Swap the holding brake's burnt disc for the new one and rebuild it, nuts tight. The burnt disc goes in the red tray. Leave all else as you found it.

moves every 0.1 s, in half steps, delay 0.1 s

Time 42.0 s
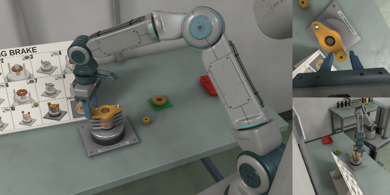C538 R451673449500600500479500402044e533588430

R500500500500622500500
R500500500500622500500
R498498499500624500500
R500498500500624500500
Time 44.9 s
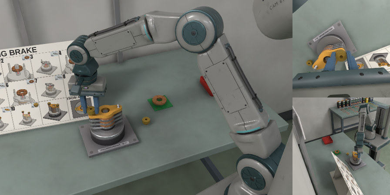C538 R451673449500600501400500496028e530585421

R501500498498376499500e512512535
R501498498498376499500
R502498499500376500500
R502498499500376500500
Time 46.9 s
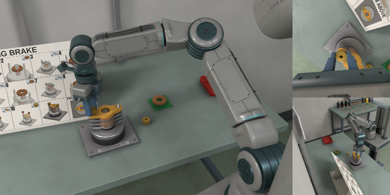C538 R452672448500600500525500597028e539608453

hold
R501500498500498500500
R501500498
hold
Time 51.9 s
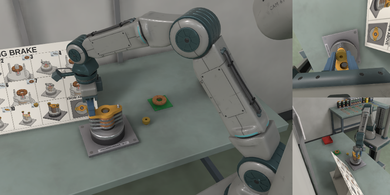C538 R452672449500600500463500593028e526583412

R502502501500376500500
R502502501500376500500e514506531
R502502501500376500500
R502502501500376500500
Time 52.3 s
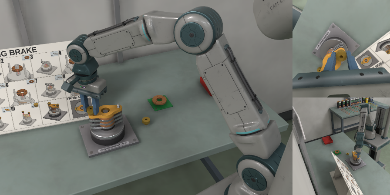C538 R451672449500600500404500529028e528584418

R500502500500376500500
R502502501500376500500
R502502501500376500500e513514533
R502502501501376498500
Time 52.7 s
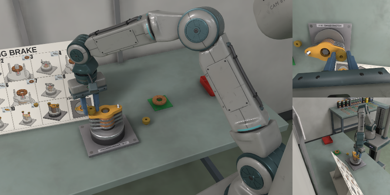C538 R451672449500600500418500443028e531585423

R500502500501376498500
R500502500500376500500
R502502501500374500500e514518538
R501502502500374500500
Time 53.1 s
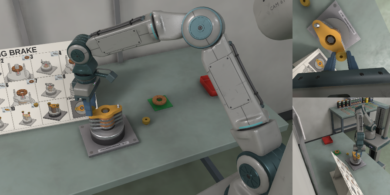C538 R450672449500600500493500400028e533588430

R501502502500376500500
R502502501500376500500
R502502501500376500500e510526536
R502502501500376500500
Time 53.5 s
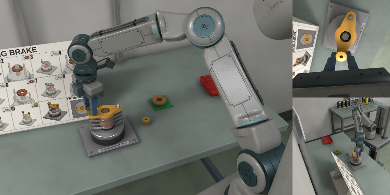C538 R450672448500600500574500433028e536592437

R500502500500376500500
R500502500500376500500
R500502500500376500500e508534536
R500502500500376500500
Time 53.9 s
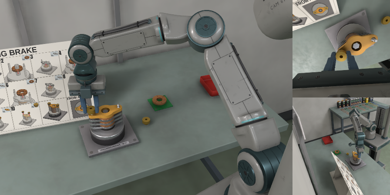C538 R451672448500600500599500516028e538598444

R500502500500376500500
R500502500500376500500
R500502500500380500500e502538530
R500502500500404500500
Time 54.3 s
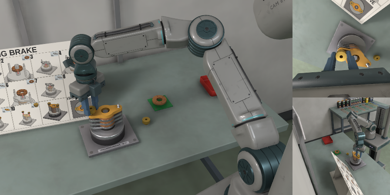C538 R452672448500600500549500587028e539605450

R500502500500432500516
R500502500500464500500
R500502500500486500500
hold
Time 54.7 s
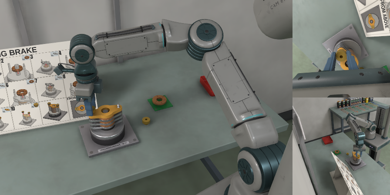C538 R452672448500600500509500600028e539609454

hold
hold
R500500500
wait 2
R500500500500550500500
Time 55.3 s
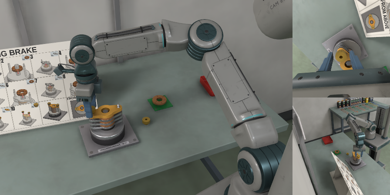C538 R452672449500600500509500600044e539609454

R500500500500600500500e497474480
R501498498500622500500
R501498498500624500500
R500500500500624500500e496468472
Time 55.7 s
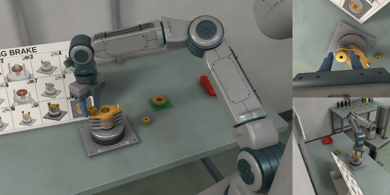C538 R452672448500600500569500572044e539605450

R501500498500624500500
R500500500500624500500
R500498500500624500500e495470469
R500498500500624500500
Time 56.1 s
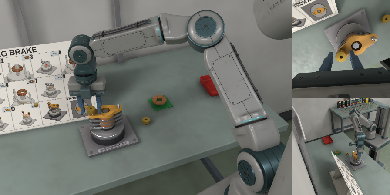C538 R451672448500600500600500490044e538598444

R501498502500624500500
R502498501500624500500
R502500501500624500500e493478469
R500502500500624500500
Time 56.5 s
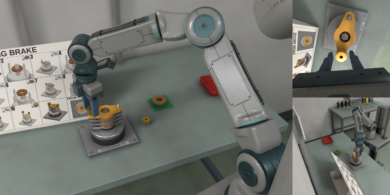C538 R451672448500600500563500423044e536592437

R500500500500624500500
R500498500500624500500
R500500500500624500500e488486471
R500500500500624500500
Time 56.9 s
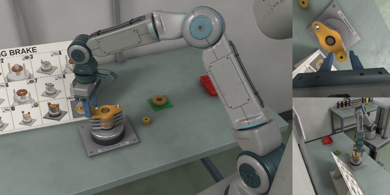C538 R451672449500600500468500405044e533588430

R500500500500622500500
R501498498500622500500
R501498498500624500500e489492474
R500500500500624500500
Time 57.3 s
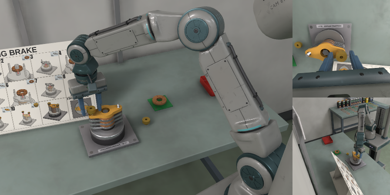C538 R451672449500600500406500466044e531585423

R500500500500624500500
R500500500500624500500
R500500500500624500500
R502500501500624500500
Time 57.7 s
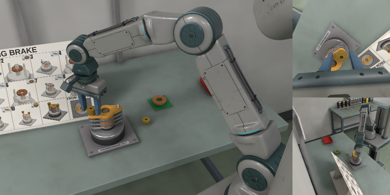C538 R452672449500600500415500552044e528584417

R500498500500624500500
R500500500500624500500e489496480
R500500500502618501500
R500500500500596500500
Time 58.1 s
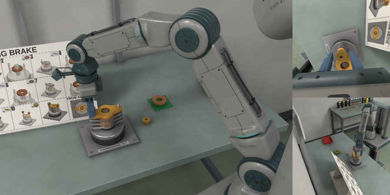C538 R452672449500600500488500599044e525583412

R500498500500568500460
R500500500500536500460
R500500500500512500471
hold
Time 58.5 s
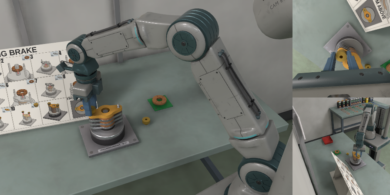C538 R452672448500600500530500596028e524583409

hold
hold
R500500500500452500500
R501500498500402500500
R501500498500380500500
